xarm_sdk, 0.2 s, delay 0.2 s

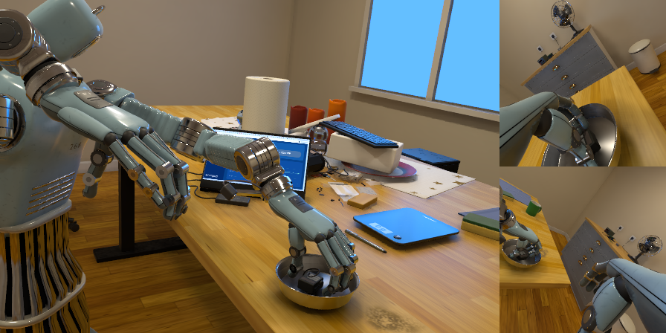R 569 -362 223, 0 0 -100, 100 0 0, 108, tips 16 23 126, 25 155 127, 7 155 127, -11 156 122, -28 156 103. L 795 -139 32, 0 0 -100, -91 41 0, 62, tips 16 -50 128, 25 -128 127, 7 -128 127, -11 -129 122, -28 -132 106. Camera 863 -848 437, -26 92 -28, 95 29 8
right.set_servo_cartesian([569.3, -361.6, 223.0, -179.9, 0.0, 90.0])
right.set_gripper_position(850)
right.move_thumb(16.1, 22.8, 126.3)
right.move_index(24.9, 155.2, 127.3)
right.move_middle(6.5, 155.1, 127.3)
right.move_ring(-11.4, 155.8, 122.5)
right.move_little(-28.0, 155.9, 103.0)
left.set_servo_cartesian([795.2, -139.1, 32.5, -179.9, -0.2, -114.2])
left.set_gripper_position(489)
left.move_thumb(16.0, -49.8, 127.8)
left.move_index(24.8, -128.5, 127.3)
left.move_middle(6.6, -128.3, 127.4)
left.move_ring(-11.3, -128.7, 122.2)
left.move_little(-27.9, -131.5, 105.8)

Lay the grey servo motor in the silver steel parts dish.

right.set_servo_cartesian([569.6, -361.0, 222.9, -180.0, 0.0, 90.1])
left.set_servo_cartesian([794.6, -138.6, 62.8, -179.9, -0.1, -114.2])
left.set_gripper_position(490)
left.move_thumb(16.1, -49.3, 127.4)
left.move_index(24.8, -129.0, 126.9)
left.move_middle(6.6, -128.7, 126.6)
left.move_little(-27.8, -131.0, 105.8)
